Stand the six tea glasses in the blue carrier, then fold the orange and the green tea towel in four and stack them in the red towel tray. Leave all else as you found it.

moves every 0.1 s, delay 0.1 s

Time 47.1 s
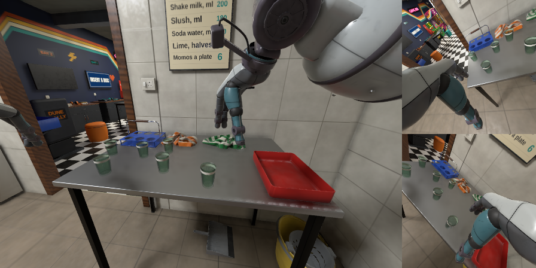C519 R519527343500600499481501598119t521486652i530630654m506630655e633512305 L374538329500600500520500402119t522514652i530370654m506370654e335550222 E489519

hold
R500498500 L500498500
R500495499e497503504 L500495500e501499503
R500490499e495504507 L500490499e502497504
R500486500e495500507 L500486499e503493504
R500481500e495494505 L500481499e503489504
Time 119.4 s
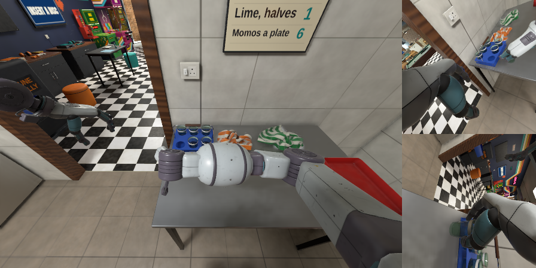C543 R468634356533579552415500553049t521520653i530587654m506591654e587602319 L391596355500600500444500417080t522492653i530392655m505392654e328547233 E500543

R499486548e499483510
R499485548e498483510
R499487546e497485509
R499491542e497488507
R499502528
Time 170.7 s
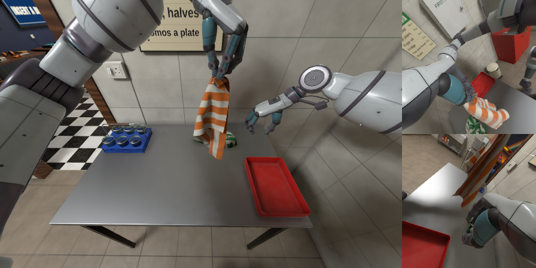C543 R565598365500600500401500517040t521528653i530588654m505588655e659550275 L512531350500600500408500539000t519454654i530438655m505440654e403538332 E500543

hold
hold
hold
hold
hold
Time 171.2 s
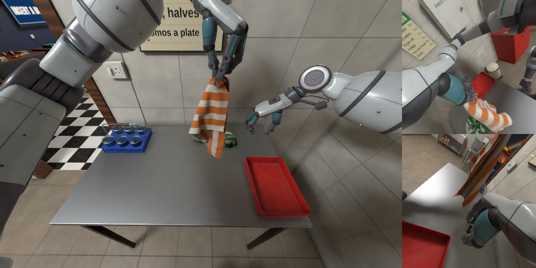C543 R565598365500600500401500517040t521528653i530588654m505588655e659550275 L512531350500600500408500539000t519454654i530438655m505440654e403538332 E500543

hold
hold
hold
hold
hold
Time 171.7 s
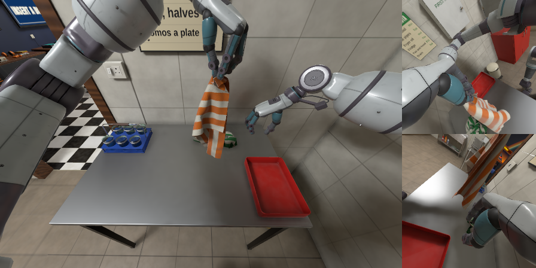C543 R565598365500600500401500517040t521528653i530588654m505588655e659550275 L513531350500600500408500539000t519454654i530438655m505440654e403538332 E500543

hold
hold
hold
hold
hold
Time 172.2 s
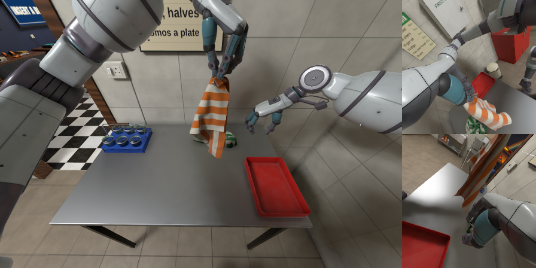C543 R565598365500600500401500517040t521528653i530588654m505588655e659550275 L513531350500600500408500539000t519454654i530438655m505440654e403538332 E500543

hold
L494511503500501500500
L487523506500502500500
L480535510500503500500
R499500501 L475540510500503500500e478525490
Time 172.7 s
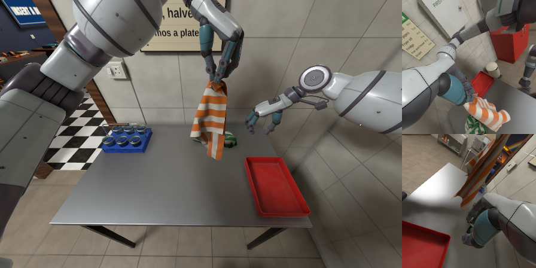C543 R565599365500600500401500517040t521528653i530588654m505588655e659550275 L509538351500600500409500541000t519454654i530438655m505440654e399544330 E500543

L470540504500503500500e472524486
L467535495500503500500e469522483
L465528487500503500500
L465525483500503501500
L465524482500503501500
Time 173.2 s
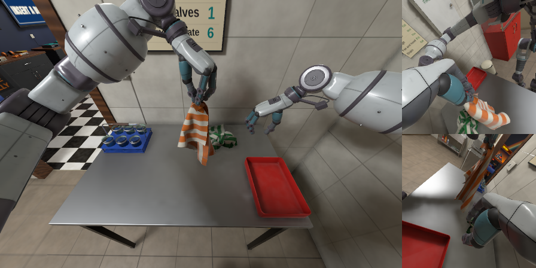C543 R565598365500600500401500517040t521528653i530588654m505588655e659550274 L495554350501600500411501545000t519454654i530438655m505440654e387554323 E500543

L465525483499503500500
L465527484499503500500
L466529484499503500500e468513471
L466531484499503501500
L466532485500502501500
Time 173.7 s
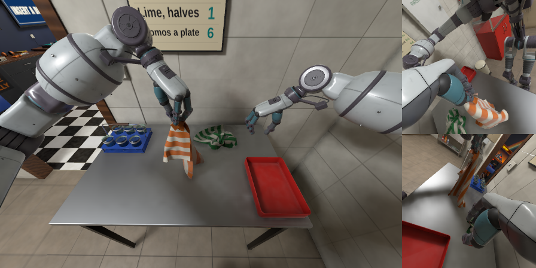C543 R565598365500600500401500517040t521528653i530588654m505588655e659550274 L475570341501600500414501550000t519454654i530438655m505440654e367564306 E500543

L466535485500502501500
L467535485499502500500
L467535485499503500500
L467534486
L467534486500502501500e474502463
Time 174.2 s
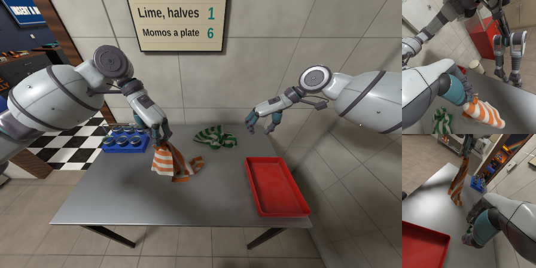C543 R565599365500600500401500517040t521528653i530588654m505588655e659550274 L459586334501600500416500554000t519454654i530438655m505440654e355570292 E500543

L466535485500502501500
L466535485500503500500
L467535486
L467535486500502500500
L467535485500502501500
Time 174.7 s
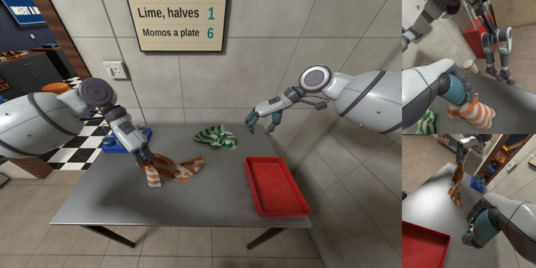C543 R565598365500600500401500517040t521528653i530588654m505588655e660550275 L440606325501600500418500557000t519454654i530438655m505440654e341570268 E500543

L467534485500502501500
L467534485500502500500
L467534485500503500500
L468533486
L474527489500502501500
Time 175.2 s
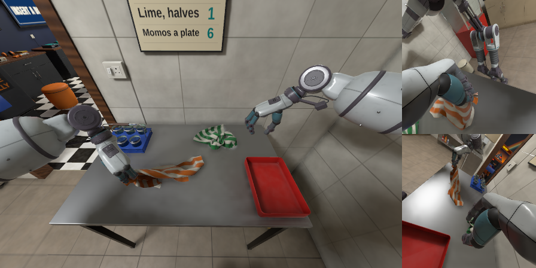C543 R565599365500600500401500517040t521528653i530588654m505588655e659550275 L425623318501600500420500560000t519454654i530438655m505440654e335567254 E500543

L482520492
L491510496
hold
hold
L500500500
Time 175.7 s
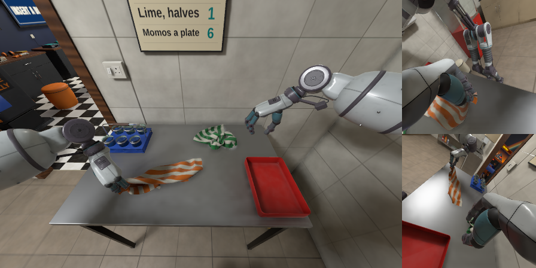C543 R565599365500600500401500517040t521528653i530588654m505588655e659550275 L416631314500600500421500561000t519454654i530438655m505440654e332564247 E500543

hold
hold
hold
R490506500500499500500
R478513500500498500500
R466520500500497500500
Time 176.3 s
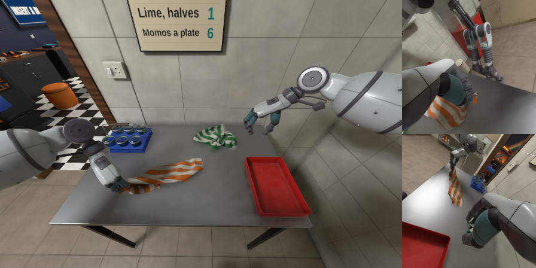C543 R563600365500600500401500516040t521528653i530588654m505588655e659551276 L416631315500600500421500561000t519454654i530438655m505440654e332564248 E500543

R460523501500497500500e485508524
R456525501500496500500e482509527
R455525501500496500500e480511528
R455527500500496500500e479514528
R455527500501496501500e478514527 Le500497501
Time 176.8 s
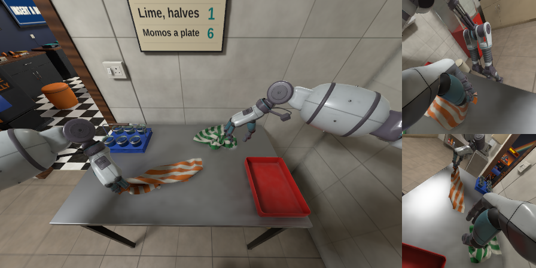C543 R541613365501600499400501510040t521528653i530588654m505588655e651556288 L416631315500600500421500561000t519454654i530438655m505440654e332564248 E500543

R455527500501496501500e476515526
R455525500501496501500e474515526
R455526500500496500500e472516527
R455527500500496500500e471516526
R454526501501496501500e469516525
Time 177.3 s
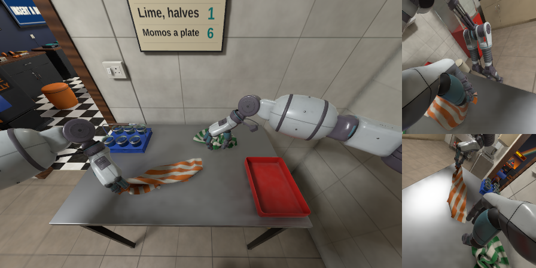C543 R518627365501600499400501503040t521528653i530588654m505588655e637563302 L416631314500600500421500561000t519454654i530438655m505440654e332564248 E500543

R455526500501496501500e468516523
R457525500501496500500e467516522
R460523500500496500500e468515519
R467519500500497501500e474512515
R477514500501498501500
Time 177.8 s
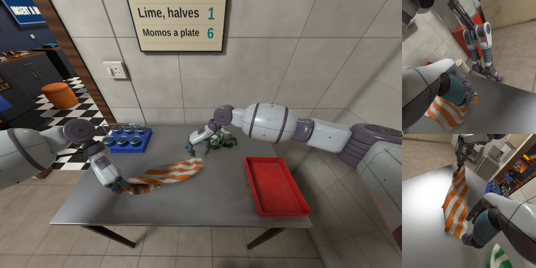C543 R495640365501600499400501495040t521528653i530588654m505588655e620572315 L416631315500600500421500561000t519454654i530438655m505440654e332564248 E500543

R489507500
R497501500
hold
hold
R500510499
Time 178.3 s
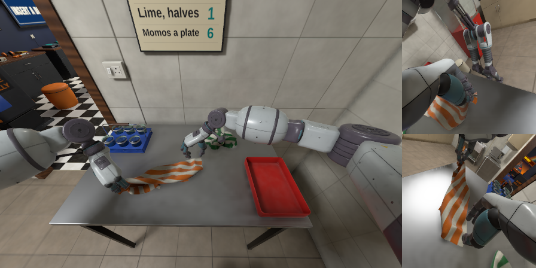C543 R491642365500600500400500494040t521528653i530588654m505588655e615574318 L416631314500600500421500561000t519454654i530438655m505440654e332564248 E500543

R499519497
R500524496
R500522497
R501521498
R500519498
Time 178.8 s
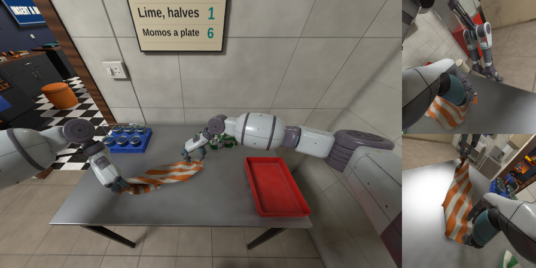C543 R491652364500600500400500494040t521528653i530588654m505588655e615578316 L416631314500600500421500561000t519454654i530438655m505440654e332564248 E500543

R500511500e498502500
hold
Rm501500500
Rt501504500i500498500m500499500
Rt501509499i500495499m500497499
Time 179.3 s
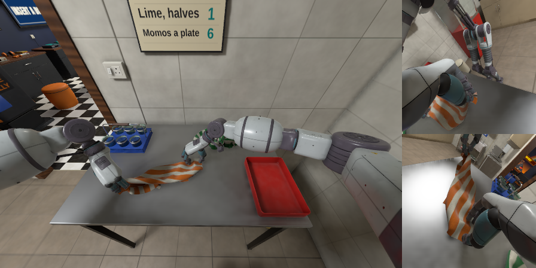C543 R491655364500600501400500494040t521527653i530588654m506587654e614580316 L416631315500600500421500561000t519454654i530438655m505440654e332564248 E500543

Rt502520496i500488497m500493498
Rt503530491i499482495m501489497
Rt503526491i499483495m501490497
Rt502517494i500488497m500492498
Rt501510497i500491498m500494499
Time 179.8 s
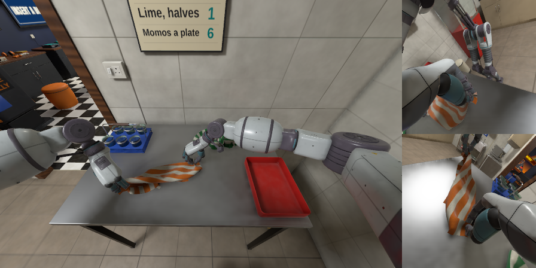C543 R491656364500600500400500494000t523553647i529572650m507576651e614580316 L416631314500600500421500561000t519454654i530438655m505440654e332564248 E500543

Rt501511497i500490498m500495500
Rt501513496i500488497m500495500
Rt501514495i500486496m500495500
Rt501515494i500485495m500495499
Rt501517493i499484494m500494499
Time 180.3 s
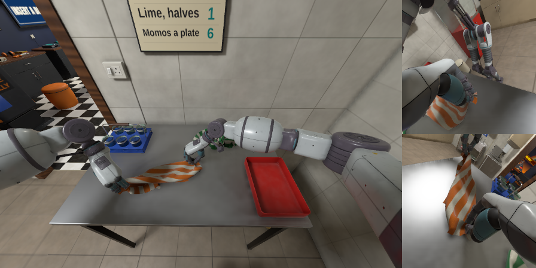C543 R491655364500600500400500494000t524554648i530571653m506568651e614580316 L416631315500600500421500561000t519454654i530438655m505440654e332564248 E500543

R500501500i499483494 L500499500
R501491499t501518493 L500493500
R502478498t502519492i500482493m500495498 L500485500
R505463494500501500500t502520492m500494498 L502477499
R509456489500502500500i499481493e517476497 L504472496
R513451484500503500500e522473494 L506469495499499500500
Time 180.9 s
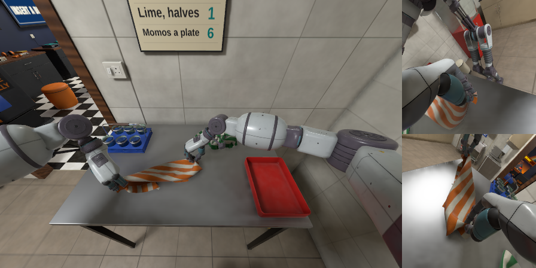C543 R492647363500600500400500495000t524554649i531571653m506567652e617577315 L417626314500600500421500561000t519454654i530438655m505440654e332562247 E500543

R516450481500503500500t501521491i498480492m501494498e524473491 L506469494
R517450479499504500500m501494498e525474488 L507469495
R517451479499504500500t502522490e524475486 L507469495500499500500
R518452477499504500500i499479492m500493497e524475484 L508470495
R519453476499504500500e524476483 L509471493
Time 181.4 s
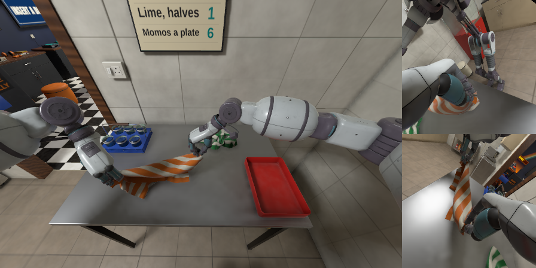C543 R501619352500600501400500502000t523554650i530571654m506565653e632560308 L420608311500600500420500560000t519454654i530438655m505440654e331557247 E500543

R520455473499505500500t502523490e525477481 L510472493500499500500
R521456471499505500500i500479491m501493497e524478479 L510473493499498500500
R522458470499506500500e524478476 L511474494
R522462470499506499500i500478491 L512476494500499499500
R518471474499505500500t502524489 L511482495500499499500
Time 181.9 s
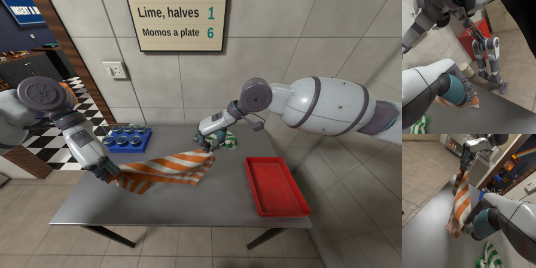C543 R510598339500600501401500510000t524553651i530570655m506565653e643551299 L425595308500600500419500558000t519454654i530438655m505440654e331556249 E500543

R514479479499503500500 L509487496
R508489488t502525489m500492496 L505493498
hold
hold
hold
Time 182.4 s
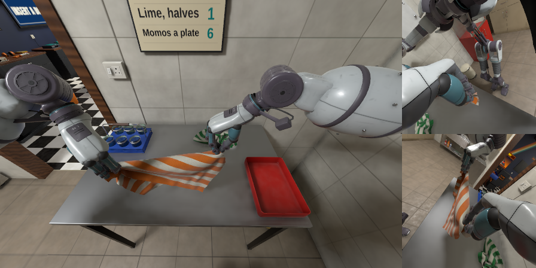C543 R517588330500600501401500515000t523553651i534568654m506565653e649546291 L429589306500600500418500558000t519454654i530438655m505440654e332556251 E500543

hold
R500502500 L500501500
R499512504 L499511505500499500500
R497523510500498500500 L498523511
R494531521500497500500e491513511 L495531521500498500500
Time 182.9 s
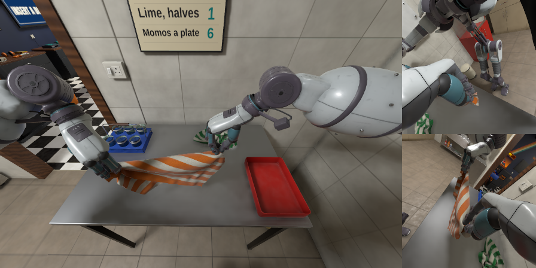C543 R516590331500600500401500515000t523553651i534568654m505565653e649547292 L428590307500600500418500557000t519454654i530438655m505440654e332556251 E500543

R492532531500496500500e487513515 L492532530
R491531536500496500500e483514518 L490531535
R491528536500496500500e482514519 L490529537500499501500
R492529535500496500500 L491529535501498501500
R493530534501496500500 L493530534501498500500e509514517
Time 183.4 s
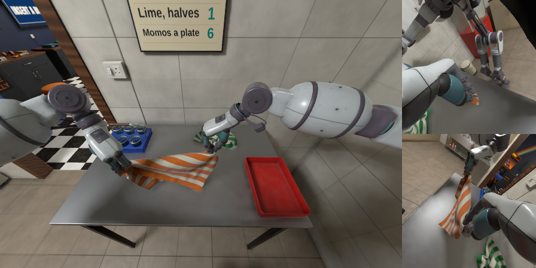C543 R512606346500600499400500508000t523554651i534568654m505565653e642554300 L425606322500600499417501556000t519454654i530438655m505439654e335564257 E500543

R493531533501496500500 L493531533501498500500
R494534531501496500500 L494533532
R494536530501496500500 L494535530501499501500
R494535530501496500500e481516513 L495535530501498501500
R495535529501496500500e480515513 L495535529
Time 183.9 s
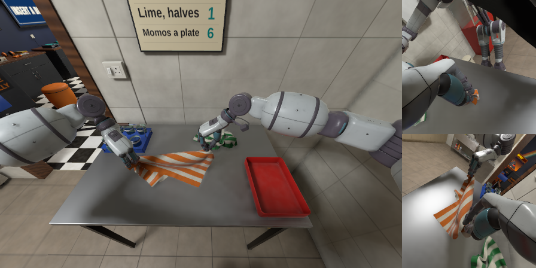C543 R509623362500600499400500500000t523554651i534568654m505565653e632564308 L421623338501600499415501553000t519454654i530438655m505439654e340573266 E500543

R495536529501496500500e479517512 L495536529
R495536529501497500500e478519512 L495536529502499500500
R495534528501497500500e477517512 L496534529502498500500
R496529523501497500500 L496529524
R497521518501497500500 L497520518501499501500
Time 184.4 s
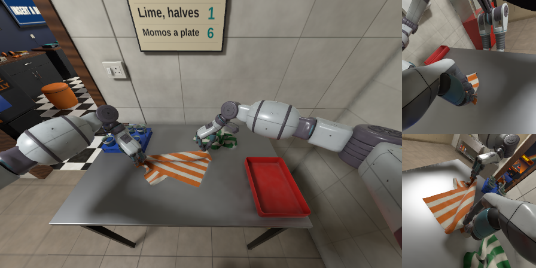C543 R506641377500600499400500494000t523554651i534568654m505565653e620573315 L418642353501600499414501551000t519454654i530438655m505439654e348582274 E500543

R498511509 L498510509
L499503503
R500499499
hold
hold
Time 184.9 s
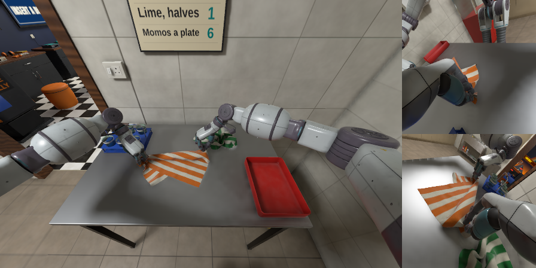C543 R505647382500600500400500491000t523554651i534568654m505565653e616576317 L417647358500600500413500550000t519454654i530438655m505439654e350585277 E500543

hold
hold
R500500500
hold
hold
